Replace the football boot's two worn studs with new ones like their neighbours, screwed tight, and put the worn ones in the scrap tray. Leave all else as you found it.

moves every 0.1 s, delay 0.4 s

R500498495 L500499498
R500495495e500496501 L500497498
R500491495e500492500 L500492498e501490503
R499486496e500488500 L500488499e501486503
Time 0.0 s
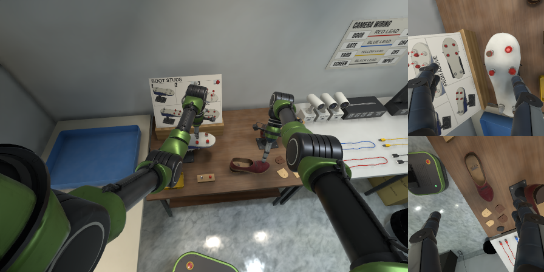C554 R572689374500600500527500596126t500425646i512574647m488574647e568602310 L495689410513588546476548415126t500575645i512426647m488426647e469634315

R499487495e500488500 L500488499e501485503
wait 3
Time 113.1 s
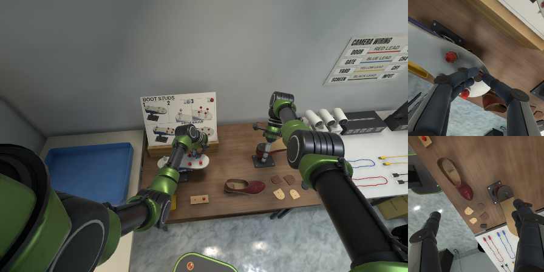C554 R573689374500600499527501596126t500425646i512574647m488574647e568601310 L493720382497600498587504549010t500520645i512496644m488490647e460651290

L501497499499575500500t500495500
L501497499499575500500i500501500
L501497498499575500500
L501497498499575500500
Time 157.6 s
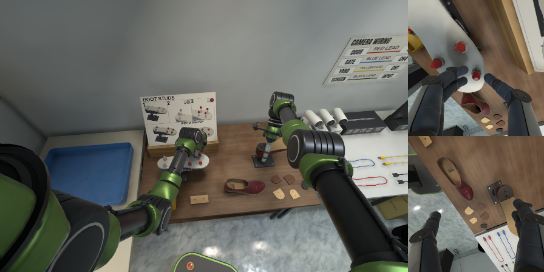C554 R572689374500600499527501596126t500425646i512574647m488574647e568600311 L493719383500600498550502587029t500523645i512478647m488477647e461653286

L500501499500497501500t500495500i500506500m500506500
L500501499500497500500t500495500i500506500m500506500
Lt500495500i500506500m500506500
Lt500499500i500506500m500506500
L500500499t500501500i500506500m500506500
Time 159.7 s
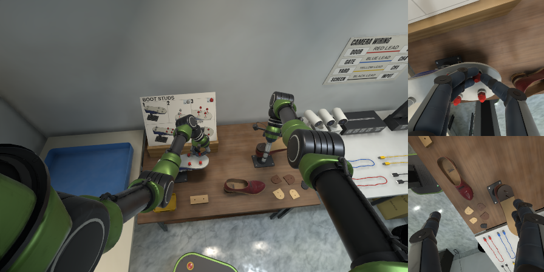C554 R572689374500600499527501596126t500425646i512574647m488574647e567600311 L493720384493600503595507470005t500516645i512496645m488491646e462643304

L497499500499577501500i500502499m500507497
L497499500500577501500
L497498500500576501500
L497499500500576501500
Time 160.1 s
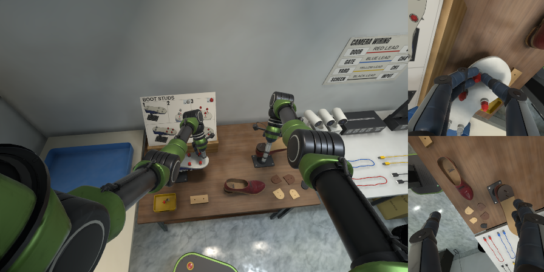C554 R572689374500600500527500596126t500425646i512574647m488574647e567600311 L493720384498600507540508408005t500516645i512496645m488492646e467633317

L497499501501576502500
L497499501501577502500
L498499501502577501500
L498499501502577502500
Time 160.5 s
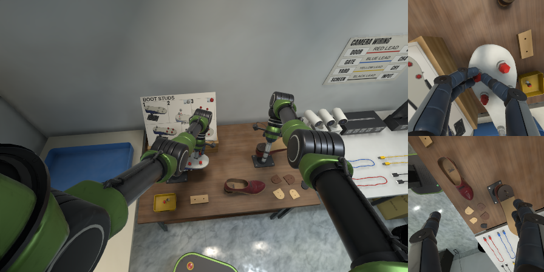C554 R572689374500600499527501596126t500425646i512574647m488574647e568600312 L494720384504600506457508410005t500516645i512496645m488492646e474627321

L499499501502577503500
L499498501503577503500
L500498500503577503500
L500498500504577503500
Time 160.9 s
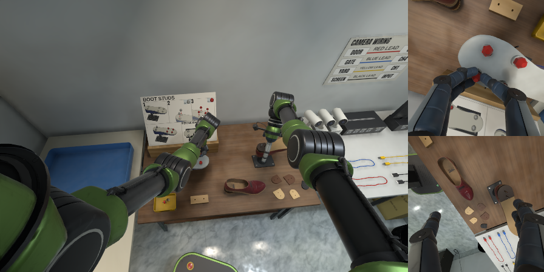C554 R572689374500600499527501596126t500425646i512574647m488574647e568600311 L494720383508600501404508474004t500515645i512495645m488492646e475636311

L500498500504576502500
L500498500504559501500
L499498500504536501500
L500498500503516500500
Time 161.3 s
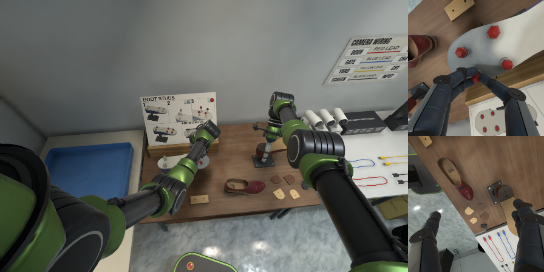C554 R573689374500600499527501596126t500425646i512574647m488574647e568600311 L493720383505600496417507556004t500514644i512494645m488491646e471646297

Li500505498m500510496
Lt500491497i500503500m500508497
Lt500493497i500502499m500507497
L500498499t500495498i500502499m500505498
